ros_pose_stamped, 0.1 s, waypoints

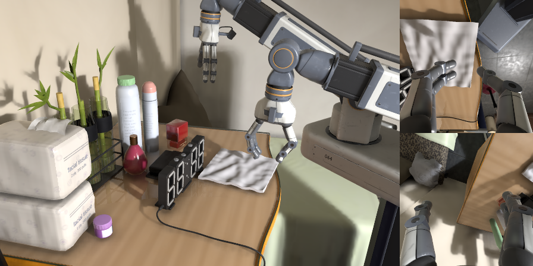R 300 -553 185, 6 -8 -99, 39 92 -6, 126, tips 0 -75 146, 12 74 147, -12 74 147. L 351 -193 62, 3 -5 -100, -56 83 -6, 38, tips 0 28 145, 12 -26 146, -12 -26 146. Camera 929 377 476, -50 -76 -41, -84 55 1
right_pose: {position: {x: 0.3004, y: -0.5535, z: 0.1847}, orientation: {x: 0.197, y: 0.979, z: -0.036, w: 0.036}}
right_gripper: {position: 0.1261}
right_thumb: {thumb_x: 0.0000, thumb_y: -0.0749, thumb_z: 0.1456}
right_index: {index_x: 0.0115, index_y: 0.0736, index_z: 0.1467}
right_middle: {middle_x: -0.0115, middle_y: 0.0736, middle_z: 0.1467}
left_pose: {position: {x: 0.3511, y: -0.1935, z: 0.0616}, orientation: {x: -0.291, y: 0.956, z: -0.028, w: 0.008}}
left_gripper: {position: 0.0375}
left_thumb: {thumb_x: 0.0000, thumb_y: 0.0282, thumb_z: 0.1453}
left_index: {index_x: 0.0115, index_y: -0.0264, index_z: 0.1464}
left_middle: {middle_x: -0.0115, middle_y: -0.0264, middle_z: 0.1464}

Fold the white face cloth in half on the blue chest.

right_pose: {position: {x: 0.3006, y: -0.5535, z: 0.1847}, orientation: {x: 0.197, y: 0.979, z: -0.036, w: 0.036}}
left_pose: {position: {x: 0.3496, y: -0.1910, z: 0.0341}, orientation: {x: -0.291, y: 0.956, z: -0.028, w: 0.008}}
left_gripper: {position: 0.0381}
left_thumb: {thumb_x: 0.0000, thumb_y: 0.0291, thumb_z: 0.1459}
left_index: {index_x: 0.0115, index_y: -0.0270, index_z: 0.1468}
left_middle: {middle_x: -0.0115, middle_y: -0.0270, middle_z: 0.1468}
